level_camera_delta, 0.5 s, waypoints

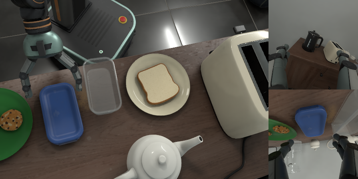R -100 686 229, 20 68 -70, 97 -8 21, 109, tips 0 -63 146, 12 63 147, -12 63 147. L 640 524 762, 27 12 -95, -89 -34 -30, 126, tips 0 75 145, 12 -74 147, -12 -74 147. Camera 777, 15 94 32, 99 -16 0

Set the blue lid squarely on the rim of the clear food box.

R512550461498500499501t500500500i500500500m500500500 L500500500500500500500
